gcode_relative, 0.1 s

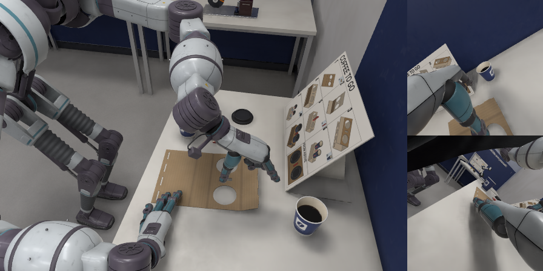R 617 -479 760, 14 22 -97, -3 98 21, 35, tips 72 128 92, 37 178 118, 6 189 126. L 821 -333 908, 13 2 -99, -98 -11 -14, 85, tips 21 14 152, 22 -127 153, 8 -55 92. Camera 791 -826 1521, -14 71 -69, 98 20 0

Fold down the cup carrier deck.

T1 G91 G1 X0.1 Y0.0 Z0.0 A0.0 B0.0 C0.0 S20.2
T2 G91 G1 X21.8 Y1.2 Z-2.4 A0.4 B0.0 C0.1 S85.3
